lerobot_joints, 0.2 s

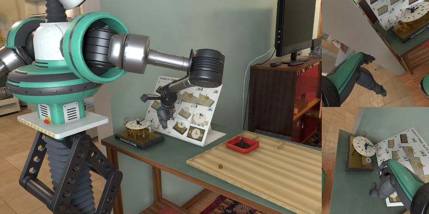R joints 73 49 -104 111 52 -33 22, 407 -56 929, 2 1 -100, 57 82 2, 15, tips 17 26 107, 17 68 108, 6 43 74, -10 40 66, -21 39 60. L joints -57 20 37 139 45 -54 -8, 229 382 941, 0 0 -100, -100 0 0, 96, tips 15 12 123, 21 -106 124, 4 -106 125, -13 -107 122, -28 -104 102. Torso joints 396. Base. Camera -470 -890 1390, 69 66 -29, 68 -73 -5
{"right_j1.pos": 72.8, "right_j2.pos": 48.8, "right_j3.pos": -104.0, "right_j4.pos": 111.0, "right_j5.pos": 52.5, "right_j6.pos": -33.0, "right_j7.pos": 22.3, "right_grip.pos": 16, "right_thumb_x.pos": 17.1, "right_thumb_y.pos": 25.9, "right_thumb_z.pos": 106.7, "right_index_x.pos": 17.4, "right_index_y.pos": 68.4, "right_index_z.pos": 108.2, "right_middle_x.pos": 6.5, "right_middle_y.pos": 43.4, "right_middle_z.pos": 73.8, "right_ring_x.pos": -9.8, "right_ring_y.pos": 40.3, "right_ring_z.pos": 65.8, "right_little_x.pos": -21.5, "right_little_y.pos": 39.2, "right_little_z.pos": 59.7, "left_j1.pos": -56.9, "left_j2.pos": 20.4, "left_j3.pos": 36.9, "left_j4.pos": 138.6, "left_j5.pos": 45.5, "left_j6.pos": -53.5, "left_j7.pos": -7.8, "left_grip.pos": 100, "left_thumb_x.pos": 15.0, "left_thumb_y.pos": 12.0, "left_thumb_z.pos": 123.1, "left_index_x.pos": 21.1, "left_index_y.pos": -105.7, "left_index_z.pos": 124.2, "left_middle_x.pos": 4.0, "left_middle_y.pos": -106.2, "left_middle_z.pos": 125.3, "left_ring_x.pos": -12.6, "left_ring_y.pos": -106.9, "left_ring_z.pos": 121.5, "left_little_x.pos": -28.2, "left_little_y.pos": -104.4, "left_little_z.pos": 102.2, "t1.pos": 395.8, "forward.pos": 0.0, "left.pos": 0.0, "turn_left.pos": 0.0}

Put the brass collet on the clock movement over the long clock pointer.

{"right_j1.pos": 72.8, "right_j2.pos": 55.8, "right_j3.pos": -105.6, "right_j4.pos": 111.5, "right_j5.pos": 56.5, "right_j6.pos": -29.6, "right_j7.pos": 16.3, "right_grip.pos": 16, "right_thumb_x.pos": 17.0, "right_thumb_y.pos": 25.9, "right_thumb_z.pos": 106.9, "right_index_x.pos": 17.2, "right_index_y.pos": 68.2, "right_index_z.pos": 107.5, "right_middle_x.pos": 6.5, "right_middle_y.pos": 43.4, "right_middle_z.pos": 73.9, "right_ring_x.pos": -9.8, "right_ring_y.pos": 40.4, "right_ring_z.pos": 66.0, "right_little_x.pos": -21.4, "right_little_y.pos": 39.5, "right_little_z.pos": 59.0, "left_j1.pos": -56.9, "left_j2.pos": 20.5, "left_j3.pos": 36.9, "left_j4.pos": 138.6, "left_j5.pos": 45.4, "left_j6.pos": -53.5, "left_j7.pos": -7.8, "left_grip.pos": 100, "left_thumb_x.pos": 15.0, "left_thumb_y.pos": 12.0, "left_thumb_z.pos": 123.1, "left_index_x.pos": 21.1, "left_index_y.pos": -105.7, "left_index_z.pos": 124.2, "left_middle_x.pos": 4.0, "left_middle_y.pos": -106.2, "left_middle_z.pos": 125.3, "left_ring_x.pos": -12.6, "left_ring_y.pos": -106.9, "left_ring_z.pos": 121.5, "left_little_x.pos": -28.2, "left_little_y.pos": -104.4, "left_little_z.pos": 102.2, "t1.pos": 395.8, "forward.pos": -0.1, "left.pos": -0.1, "turn_left.pos": 0.0}
